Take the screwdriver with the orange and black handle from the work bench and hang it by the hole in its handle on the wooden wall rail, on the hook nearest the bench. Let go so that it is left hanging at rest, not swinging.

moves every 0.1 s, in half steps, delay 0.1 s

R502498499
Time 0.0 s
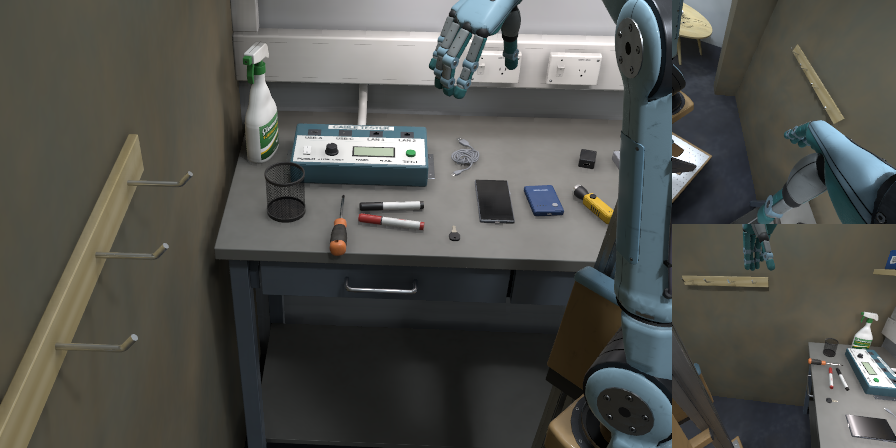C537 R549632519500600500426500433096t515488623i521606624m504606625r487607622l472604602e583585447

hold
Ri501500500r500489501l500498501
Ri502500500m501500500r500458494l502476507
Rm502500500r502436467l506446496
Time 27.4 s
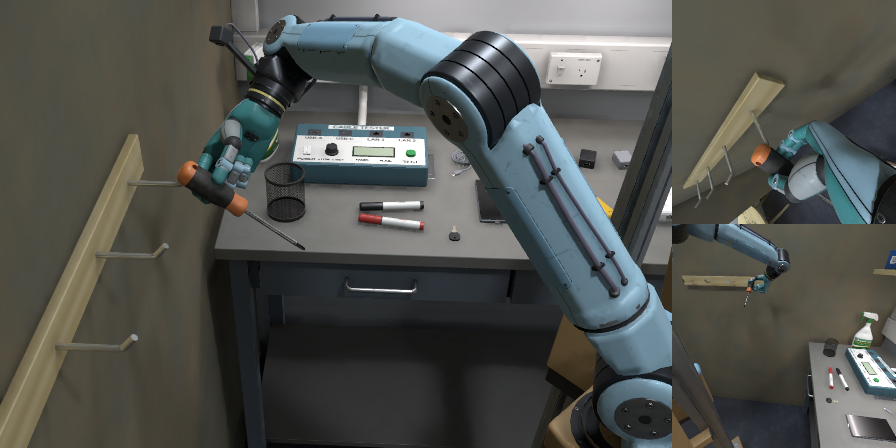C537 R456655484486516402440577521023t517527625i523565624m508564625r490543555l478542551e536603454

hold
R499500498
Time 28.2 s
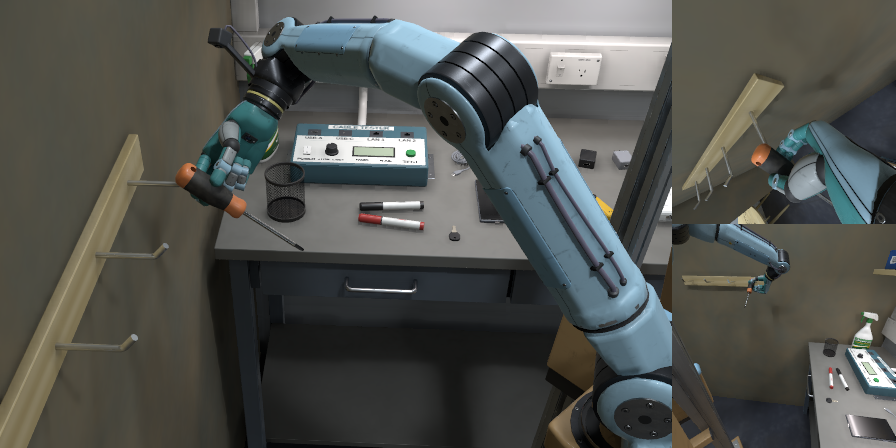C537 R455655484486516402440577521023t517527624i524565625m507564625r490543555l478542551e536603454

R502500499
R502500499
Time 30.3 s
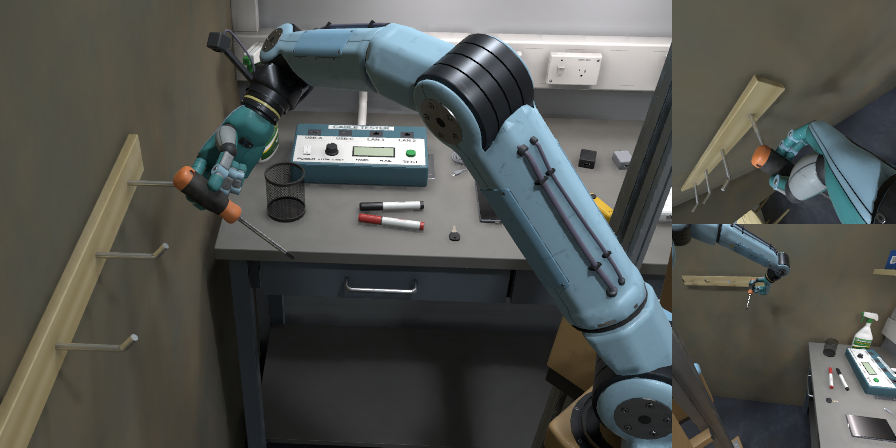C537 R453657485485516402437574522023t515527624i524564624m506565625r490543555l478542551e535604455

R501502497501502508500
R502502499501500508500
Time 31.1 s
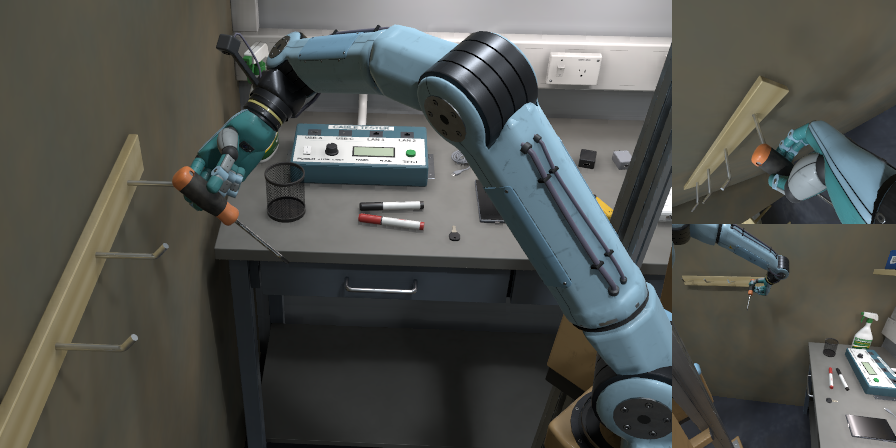C537 R453658484484515402430567522023t517526625i524564624m506564625r490543555l478542551e536603455

R499504498502502510500
R499504498502500510500
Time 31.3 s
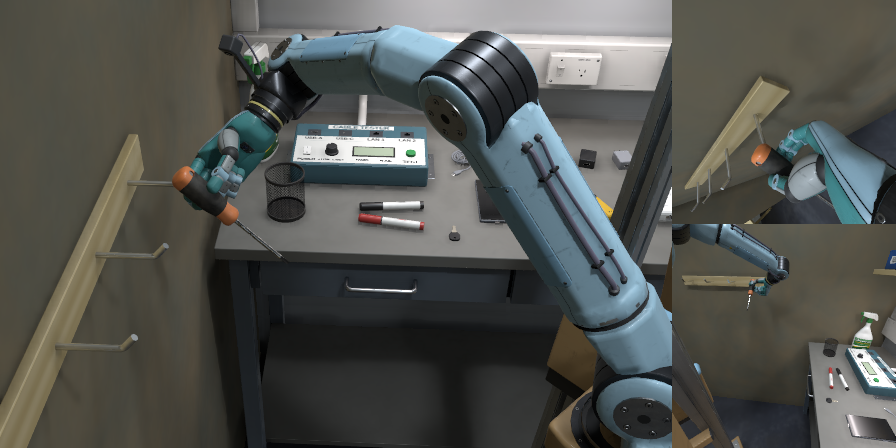C537 R453658484483515402428566522023t517526625i524564624m507564625r490543555l478542551e536603455

hold
Rm498485493
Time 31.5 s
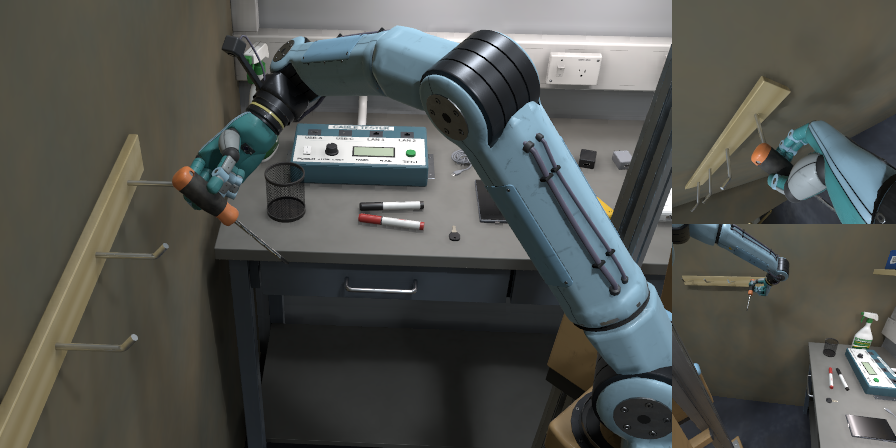C537 R453658484483514403426564522023t518526625i524564624m507563624r490543555l478542551e536603455

hold
hold
R502498499500500500500
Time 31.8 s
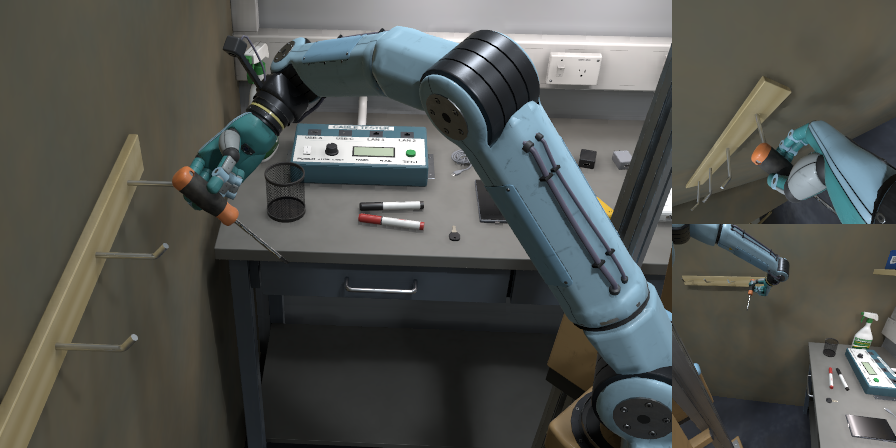C537 R453658484483514402426563522023t518526625i524564624m506563625r490543555l478542551e536603456

Rt501539483
hold
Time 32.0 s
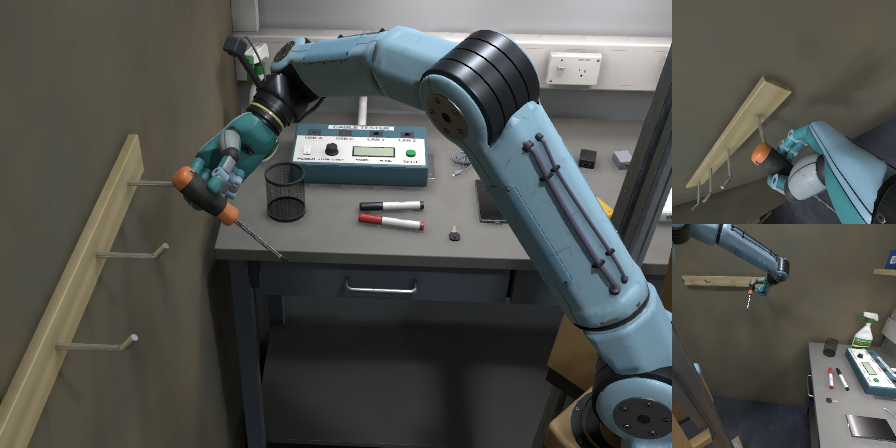C537 R453658485483514402425563522023t518526625i524565625m506563625r490543555l478542551e536603456

hold
R502498499
hold
Rt500539483
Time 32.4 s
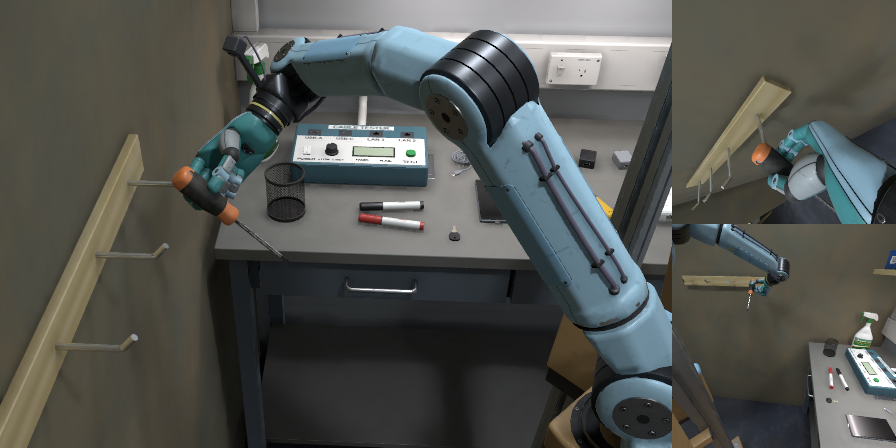C537 R453658485483514402426563522023t518526625i524565625m506563625r490543555l478542551e536603456

hold
Rt500537484i498484494m500486494
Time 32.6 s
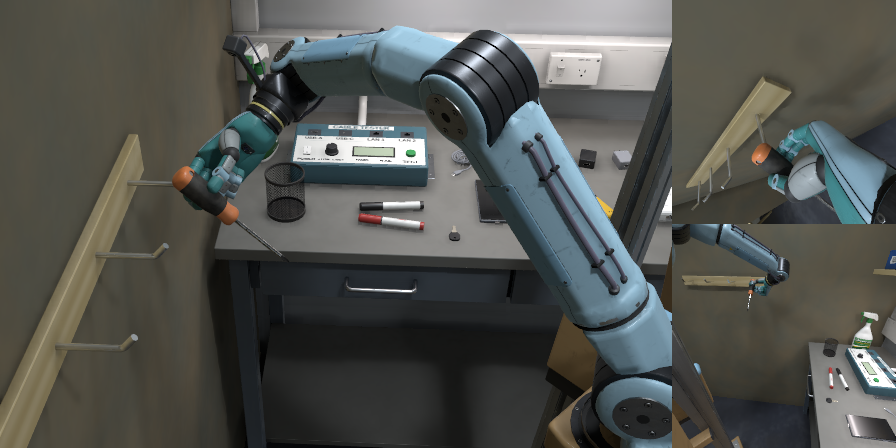C537 R453658485483514402426563522023t517526625i524565625m506563625r490543555l478542551e536603456

Rt499519495i499492498m500493498
Rt501500500i500499500m500499500
Rt500499500i500501500m499500500
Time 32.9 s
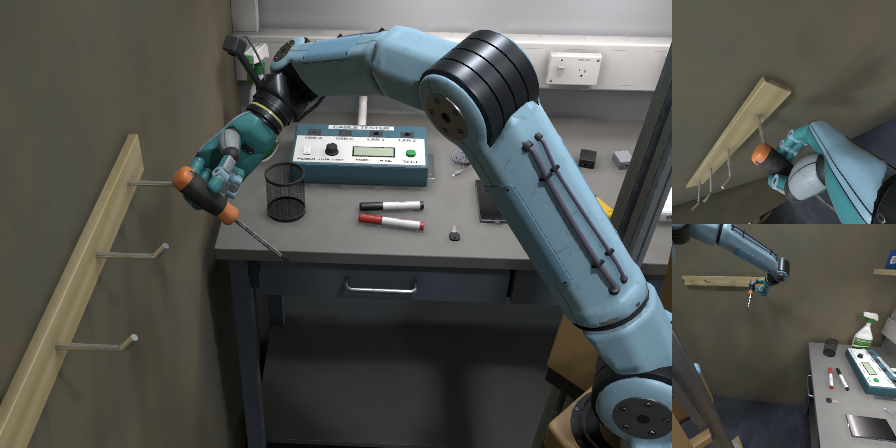C537 R453658485483514402426563522023t517526625i524565625m506564625r490543555l478542551e536603456

Rm500501500
Rt500501500i500501500
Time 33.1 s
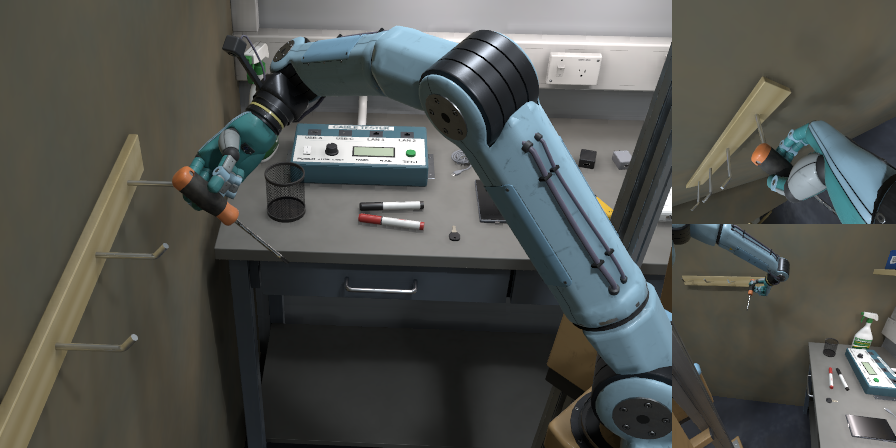C537 R453658485483514402426563522027t518523625i524566625m506564625r490543555l478542551e536603456

Rt500500499i500502500m500502500
Rt499496499i500505500m500505499r500500501l500500501
Rt498493499i500509500m500509500r500499504l501498503
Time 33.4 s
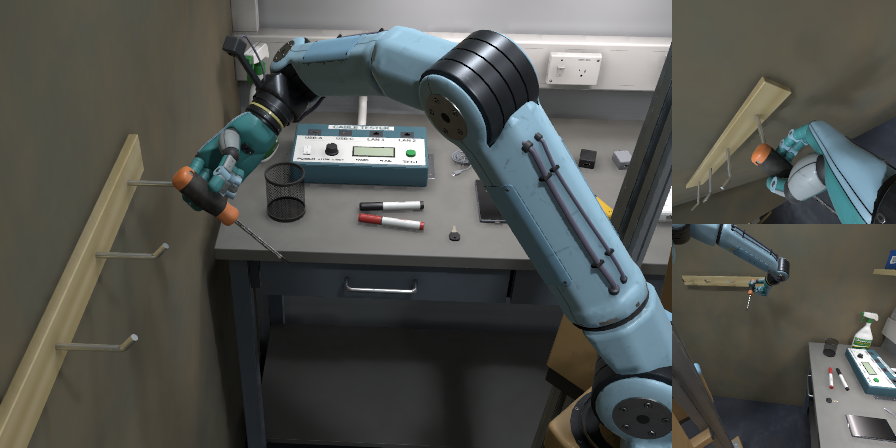C537 R453658485483514402426563522028t518523625i524567625m506565625r490543556l478542551e536603456

Rt498490499i500512500m500511500r500497505l501497504
Rt498491500i500513500m500512500r500498506l500499504
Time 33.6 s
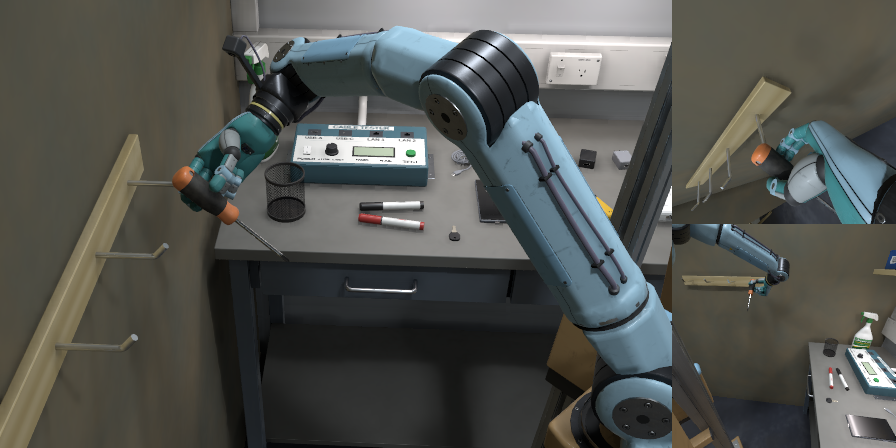C537 R453658485483514402426563522035t517520624i524571625m506569625r490542557l478542552e536603456

Rt499491500i500513500m500512500r500499503l500499502
Rt499491500i500511500m500511500r500500502l500500502
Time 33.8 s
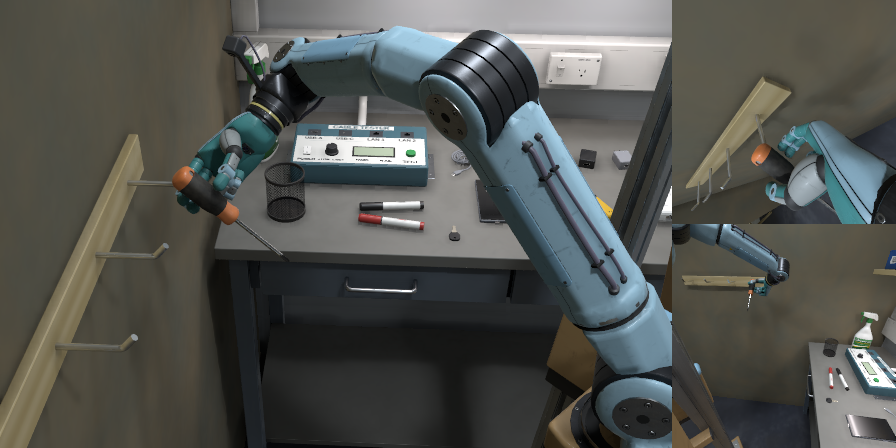C537 R453658485483514402426563522049t516514624i524579625m506577625r490540561l478540555e536603456

Rt500494500i500506500r500500502
Ri500502500l500500503
